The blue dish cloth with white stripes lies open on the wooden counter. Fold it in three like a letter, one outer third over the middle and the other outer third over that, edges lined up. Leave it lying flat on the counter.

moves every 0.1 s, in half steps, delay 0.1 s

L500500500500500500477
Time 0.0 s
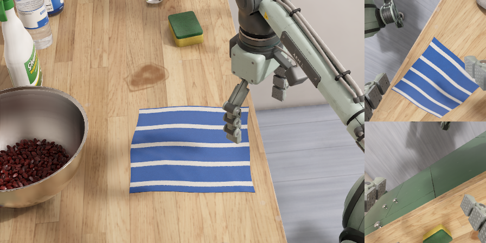C544 R553681525500600500435500424116e625647562 L522681432500600500436500424116e563646362

L486498498500508500500
L466492495500522500460
L444496491500534500460e482498514
L427506488500540500460e480494519
L423522487500542500460e467510516
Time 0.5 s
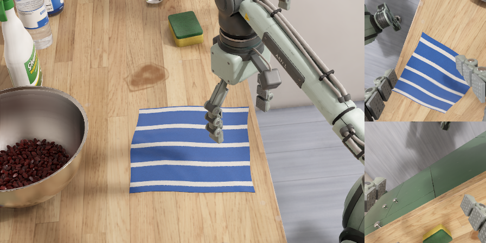C544 R553681525500600500435500424116e625647562 L513680431500600500422500437089e560646364

L423540487499544502460e456526508
L430558489499546502467
L442572492499546502500
L458576494499544502500
L472572496501540502500
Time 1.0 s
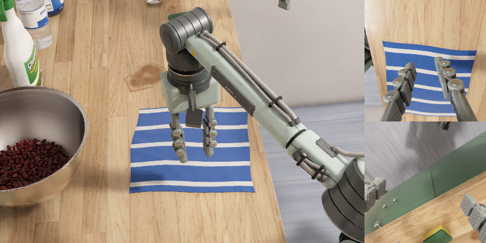C544 R553681525500600500435500424116e625647562 L494694427501600500403501476034e549653366

L484558498502536501500
L492542498500530500500
L496524499499520502500
hold
L500500500500502500500
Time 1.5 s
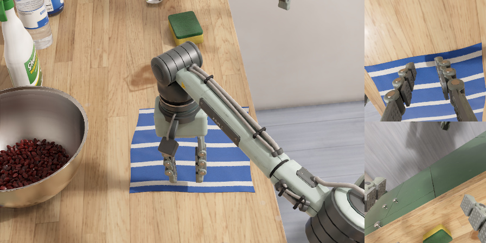C544 R553681525500600500435500424116e625647562 L491706427500600500400500503034e545663363

hold
hold
L502510499
L504528495
L502536494
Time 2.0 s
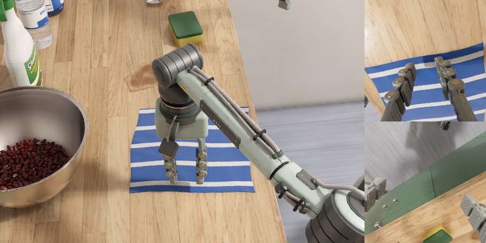C544 R553681525500600500435500424116e625647562 L491709426500600500400500504034e544666362

L501528498
L500514500
L502506501
hold
hold
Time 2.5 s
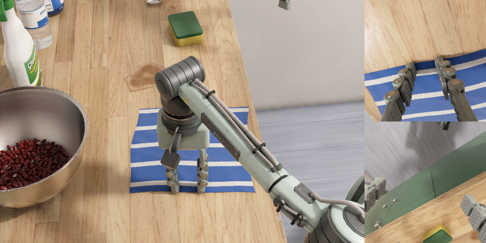C544 R553681525500600500435500424116e625647562 L491713426500600500400500504034e544669361

L500504500500500500490
L500504500500500500490
L500504500500500500490
hold
L500504500498500499490
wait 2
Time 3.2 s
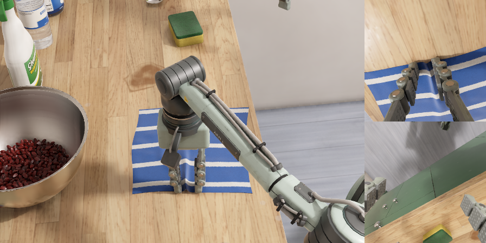C544 R553680525500600500435500424116e625647562 L491713426500600499400500504023e544668361

hold
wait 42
L501500498
L501488498
L500476500500490500508
L500474500500452500500
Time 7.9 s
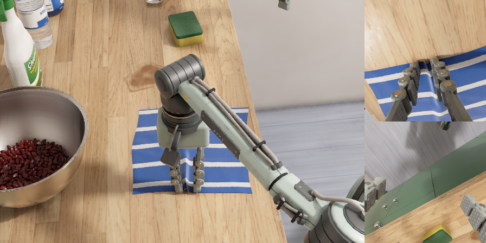C544 R553681525500600500435500424116e625647562 L491711426500600499400500503020e544668361

L501482498500414500500
L499492498502400501500e517466505
L499500496500400500500
L501500496500400500500
L501502498500398500500
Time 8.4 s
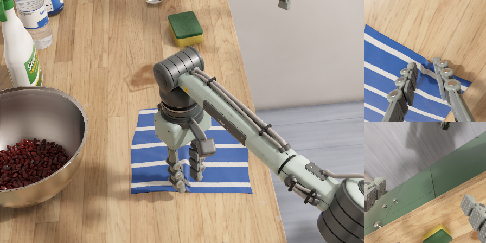C544 R553681525500600500435500424116e625647562 L491708425500600500438500421028e549658363

L499502498500398500500
L499502498500408500500e520464512
L501500498500446500500
hold
hold
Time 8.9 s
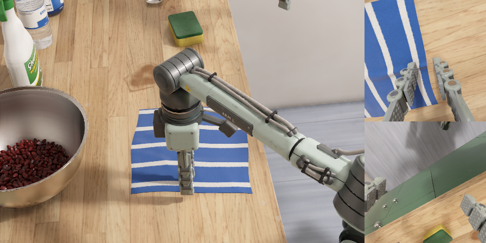C544 R553681525500600500435500424116e625647562 L491708425500600500497500400028e552651365

L500502500
L500510500
L501516498
L501518498
L499514502500500500485
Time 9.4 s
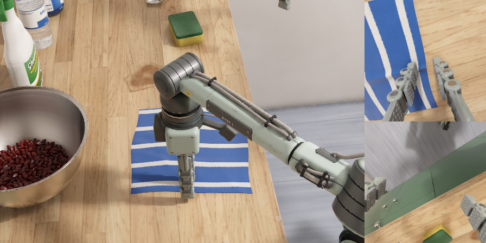C544 R553681525500600500435500424116e625647562 L491711424500600500497500400028e552652365

L500508508
L501504513500500500480
L500502515
L501502513
hold
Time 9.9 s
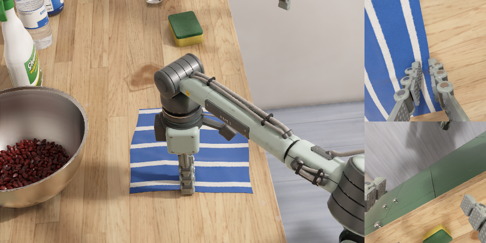C544 R553681525500600500435500424116e625647562 L491713427500600499497499400005e550652366

hold
L500500500502500501495
hold
L500500500
hold
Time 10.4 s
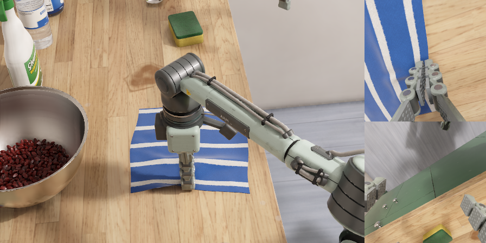C544 R553680525500600500435500424116e625647562 L491713428500600500497500400001e550652366

L500500500
L499490502
L501478504
L502472509
L501474513
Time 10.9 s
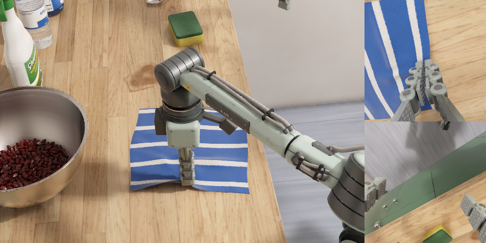C544 R553681525500600500435500424116e625647562 L492709428500600500497500400001e551651367

L498482514
L501488513
L500494506
hold
L500500500
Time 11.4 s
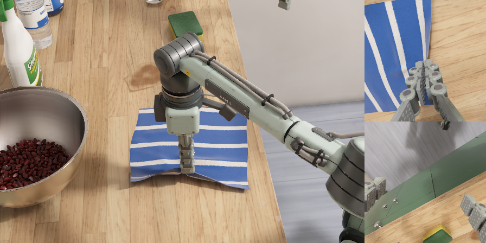C544 R553681525500600500435500424116e625647562 L492705431500600500497500400001e550648370

hold
hold
hold
hold
hold
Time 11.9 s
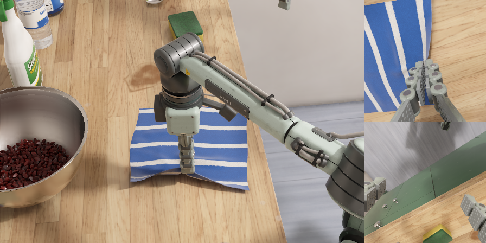C544 R553681525500600500435500424116e625647562 L492706431500600500497500400001e550648369

hold
hold
hold
hold
hold
hold
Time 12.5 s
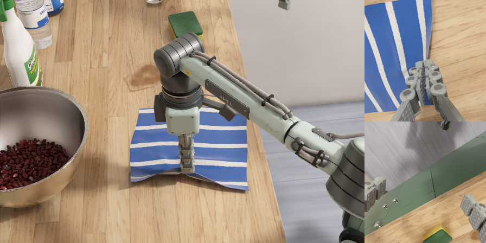C544 R553681525500600500435500424116e625647562 L492706431500600500497500400001e550648369

hold
hold
hold
hold
hold
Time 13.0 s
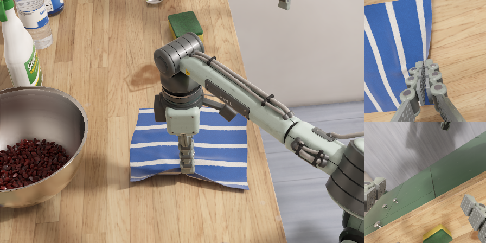C544 R553681525500600500435500424116e625647562 L492706431500600500497500400001e550648369

hold
hold
hold
hold
hold
hold
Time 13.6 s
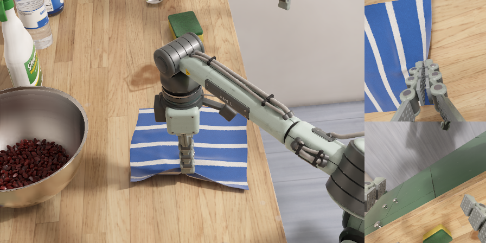C544 R553681525500600500435500424116e625647562 L492706431500600500497500400001e550648369

hold
hold
hold
hold
hold
hold
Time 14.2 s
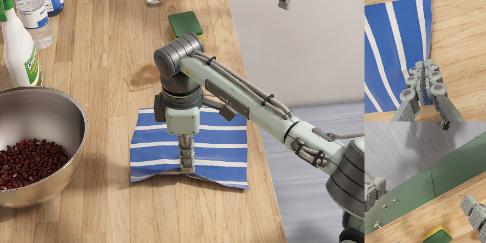C544 R553681525500600500435500424116e625647562 L492706431500600500497500400001e550648369

hold
hold
hold
hold
hold
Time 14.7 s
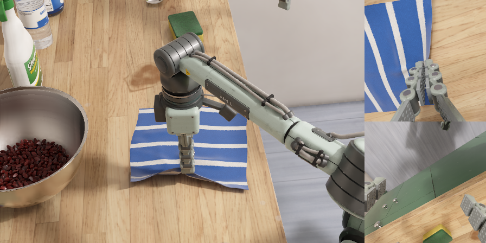C544 R553681525500600500435500424116e625647562 L492706431500600500497500400001e550648369

hold
hold
hold
hold
hold
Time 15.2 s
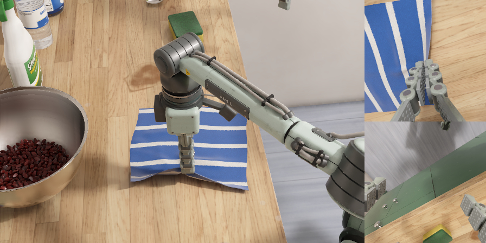C544 R553681525500600500435500424116e625647562 L492706431500600500497500400001e550648369

hold
hold
hold
hold
hold
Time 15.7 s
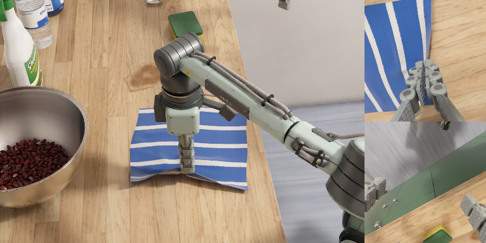C544 R553681525500600500435500424116e625647562 L492706431500600500497500400001e550648369

hold
L501490527494500500500
L501482556487500501500
L503488578477500500500e475448595
L505500587470500502500e457468608
L505514587468500501500e446492610
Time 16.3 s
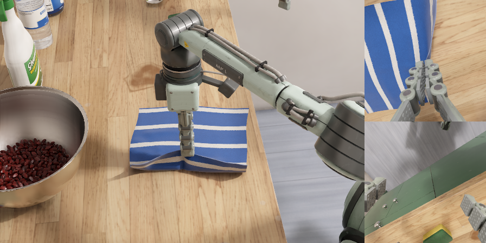C544 R553680525500600500435500424116e625647562 L492703442500599490497490401001e547640383

L504524576466500501500e445506605
L503532557470500502500e454514591
L502536538476500504500e466518567
L501524517487500503500e482512534
hold
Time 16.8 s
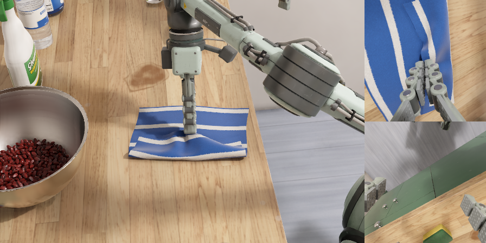C544 R553681525500600500435500424116e625647562 L493711461499591459497459409001e533642411

hold
hold
hold
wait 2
L499498498
hold
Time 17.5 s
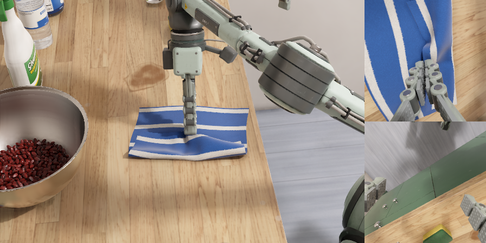C544 R553681525500600500435500424116e625647562 L493711461498591460497459409001e533641411

hold
hold
hold
hold
hold
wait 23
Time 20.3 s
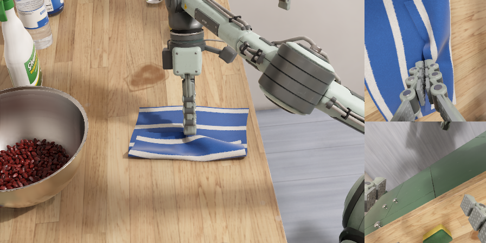C544 R553681525500600500435500424116e625647562 L493710460498591459497459409001e533641411

hold
hold
hold
hold
hold
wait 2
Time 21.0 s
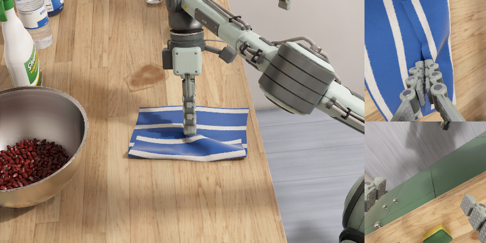C544 R553681525500600500435500424116e625647562 L493710460498591460497459409001e533641411

hold
hold
hold
hold
hold
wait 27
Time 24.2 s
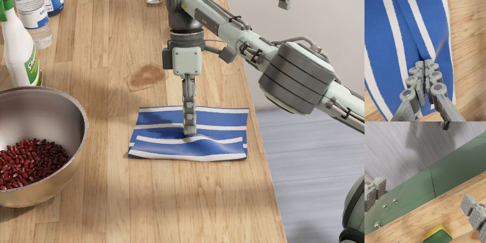C544 R553681525500600500435500424116e625647562 L493710460498591459497459409001e533641411

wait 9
L500500500500500500517
hold
hold
hold
hold
hold
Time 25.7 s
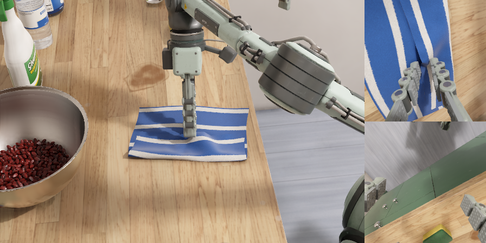C544 R553681525500600500435500424116e625647562 L493710460498591459497459409018e533641411

hold
L499496502
L500488506500500500503e495506503
L501482513503486503500e496506505
L498482514509464507507
L499482518512448510500
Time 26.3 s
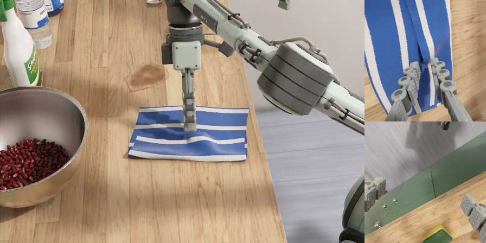C544 R553681525500600500435500424116e625647562 L492708462500592461506461408023e532642411

L500482521511440511504e492508498
L499486525513438512500e490510493
L499492527515438513504e499500496
L501496527513440512500e498506491
L503498528513440512500e493512488
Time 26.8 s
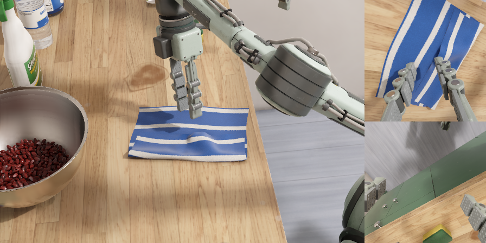C544 R553681525500600500435500424116e625647562 L492704469508597476560476424034e532642411

L501502527513438512500e496508484
L503504528513438512500e493512479
L503508528513440512500e498508479
L502510523513442512500e505498481
L503506518511448511500e509494482
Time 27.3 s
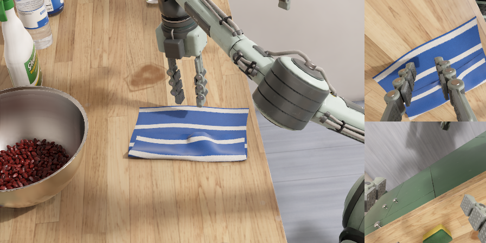C544 R553681525500600500435500424116e625647562 L493705477505600493595492468034e531645407

L503504513512454510500
L502504509509468507500
hold
hold
hold
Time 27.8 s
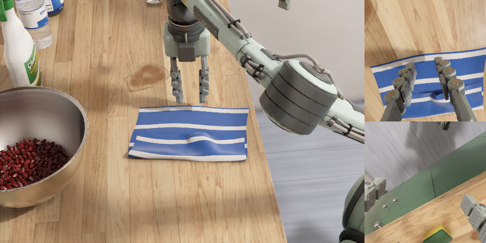C544 R553681525500600500435500424116e625647562 L493706479500600500600500497034e533644403

hold
hold
L499500502
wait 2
L502500494500500500540
L504500472500498500540
L507498446500498500540
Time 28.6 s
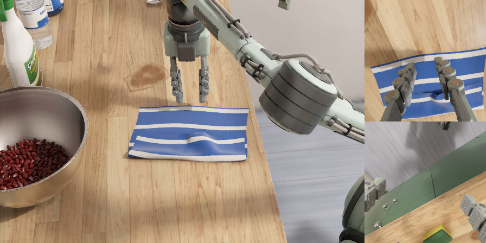C544 R553681525500600500435500424116e625647562 L493706479500600500600500497034e533644403

L508502434500498500540
L508508434498498499537
L506518435498498499500
L507524440498498499500
L505526462498498499500
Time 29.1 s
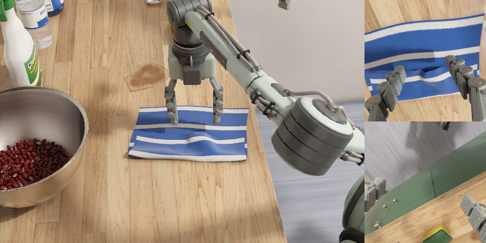C544 R553681525500600500435500424116e625647562 L495708462500600500600500499075e536649387

L501526488
L500524500
L500518500
L500510500
L500508500500500500505
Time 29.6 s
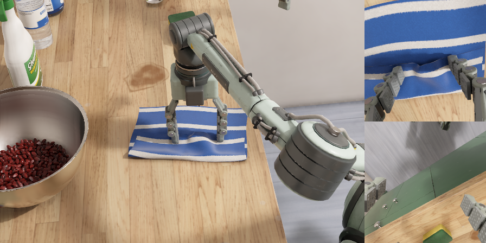C544 R553680525500600500435500424116e625647562 L496714457500600500600500500075e536652382

L498510499
L496512499500500500511
L494512500
L496508501500500500505
L496508501
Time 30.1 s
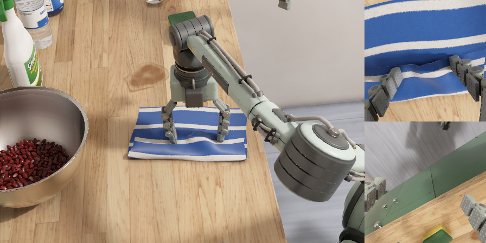C544 R553681525500600500435500424116e625647562 L496715457500600500600500500086e536653382

L496508499
hold
hold
hold
L498508499498500501505
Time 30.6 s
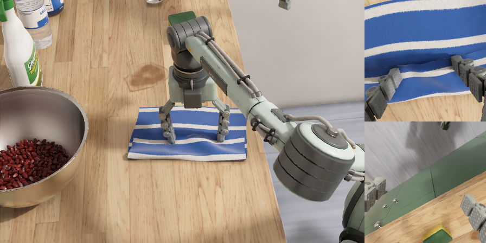C544 R553680525500600500435500424116e625647562 L495715457500600500600500500091e535653382

hold
hold
hold
L500500500
L500492500500500500500
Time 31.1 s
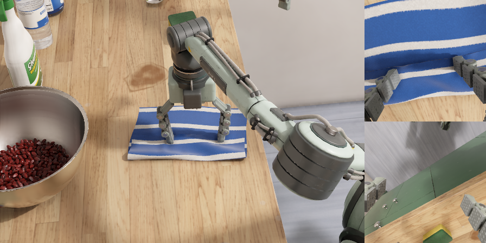C544 R553681525500600500435500424116e625647562 L495716457500600500600500500097e535653382

L500482500
L499472502
L500466516500502500460
L498466545500504500460
L496474565500504500460
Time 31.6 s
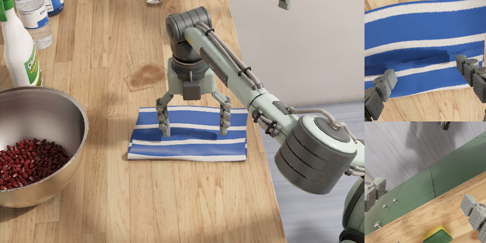C544 R553680525500600500435500424116e625647562 L495710459500600500600500499097e536650384

L497486570500506500500
L497494568502506501500
L497500568502506501460
L497502553502504501460e490498543
L499502525502502501462
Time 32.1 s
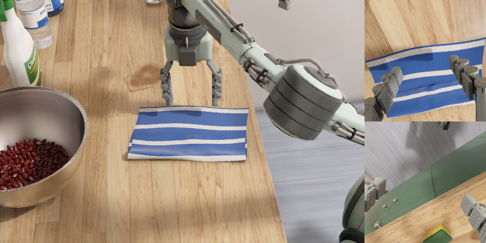C544 R553680525500600500435500424116e625647562 L494706477500600499600500494072e533643403

hold
hold
hold
hold
hold
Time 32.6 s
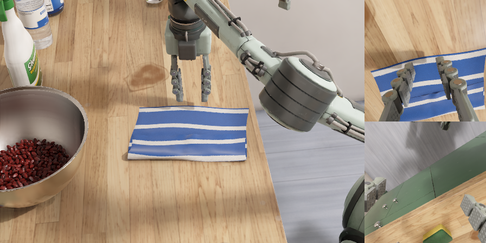C544 R553680525500600500435500424116e625647562 L494706480500600500600500493034e533644405

L498516499
L498534499
L498534499
L500522500500500500488
L500510500
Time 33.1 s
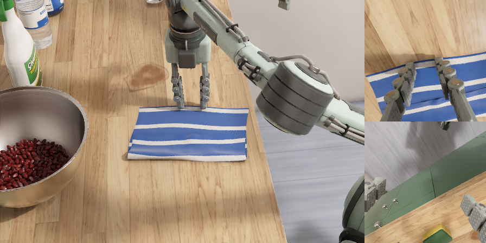C544 R553681525500600500435500424116e625647562 L493712480500600500600500493034e532645404

hold
hold
hold
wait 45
L500500500
L500488500
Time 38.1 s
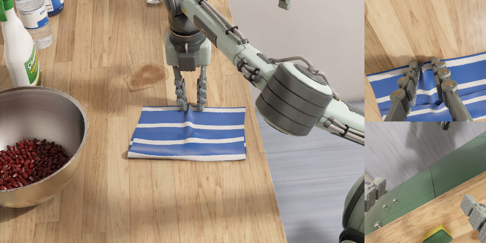C544 R553680525500600500435500424116e625647562 L493713480500600500600500493022e531645404

L500476500500506500506
L499474502501544502500
L501482504502582501500
L501494502500598500500
L499500502500602500500
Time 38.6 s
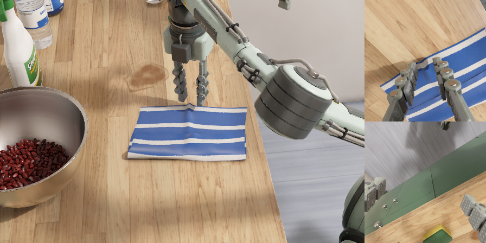C544 R553681525500600500435500424116e625647562 L494708481500600501583501444028e530647403

L499502502500602500500
L499502504500600500500e484524498
L501502504500602500500
L499502502500594500500
L500500500500556500500
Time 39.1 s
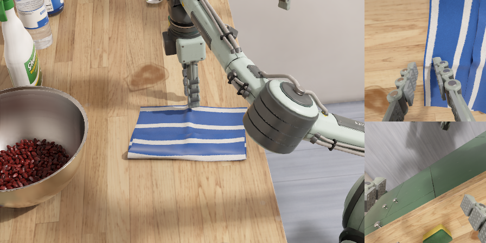C544 R553681525500600500435500424116e625647562 L494708481500600501510501400028e527652403

L499500502500520500500
hold
hold
L501508498
L501518496
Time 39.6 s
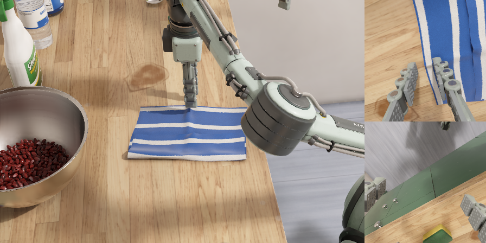C544 R553681525500600500435500424116e625647562 L494708482500600500493500400028e526653403

L501518498
L501514498500498500485
L500508494
L497504487500500500480
L498502485
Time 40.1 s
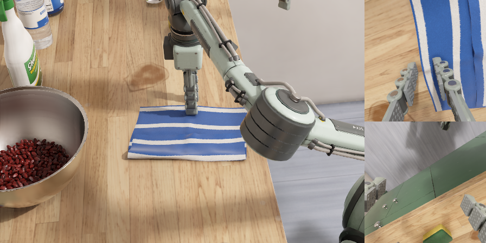C544 R553681525500600500435500424116e625647562 L494712480500600500494500400026e526654402

L499502487
hold
hold
L500500500500500500495
hold
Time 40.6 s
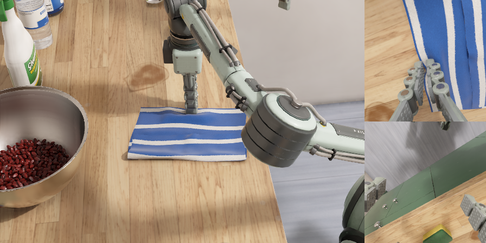C544 R553681525500600500435500424116e625647562 L493713478500600500493500400004e526655399

hold
hold
L501500498
L499490498
L499478496
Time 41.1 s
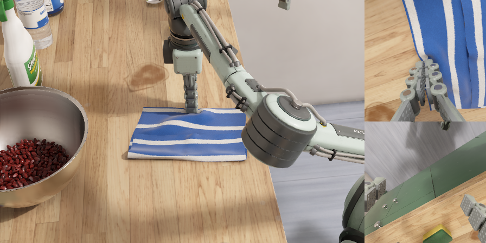C544 R553681525500600500435500424116e625647562 L493712478500600500493500400001e526655399

L500472492
L499474487
L499480487
L499488489
L500494494
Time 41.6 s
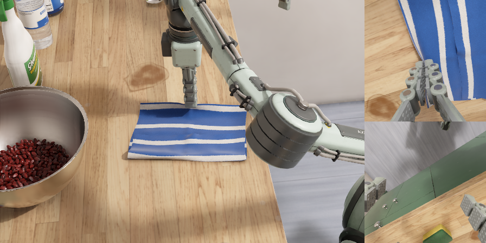C544 R553681525500600500435500424116e625647562 L493706475500600501493501400001e528654398

hold
hold
L500500500
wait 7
L498490470502500501500e500518469
L495480438506500500500e508530436
L493484415515500498500
